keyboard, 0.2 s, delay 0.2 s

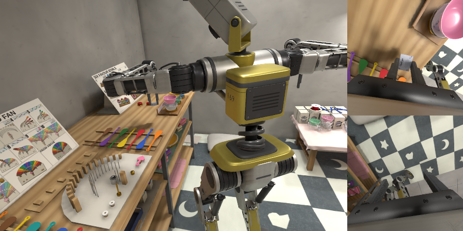R 579 386 1080, 0 100 0, 92 0 -39, 95. L -153 427 1099, 0 100 0, 100 0 5, 30. Base. Camera 552, -4 43 90, 100 9 0

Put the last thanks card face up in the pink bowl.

L> d27 r1 w39 e5 x4
